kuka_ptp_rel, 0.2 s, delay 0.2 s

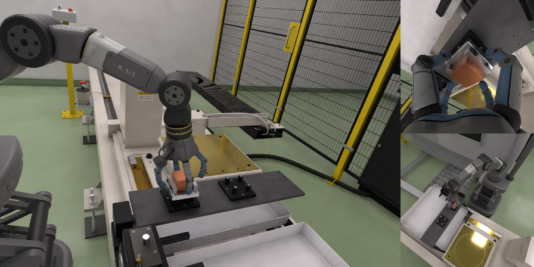R joints 22 48 62 3 60 -112, 519 -186 413, 17 -2 -98, 2 100 -2, 77, tips 0 -45 123, 50 0 123, 0 45 123, -49 0 123. Torso joints 24. Camera 308 -660 785, 41 81 -42, 91 -39 14

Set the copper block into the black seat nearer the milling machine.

PTP_REL {A1 -0.01, A2 -0.61, A3 -0.63, A4 -0.03, A5 1.23, A6 0.08}
GRIP(117.9)
SET_thumb({thumb_x 0.0, thumb_y -20.3, thumb_z 0.0})
SET_index({index_x 18.5, index_y 0.0, index_z 0.5})
SET_middle({middle_x 0.0, middle_y 18.6, middle_z 0.6})
SET_ring({ring_x -17.8, ring_y 0.0, ring_z 0.5})
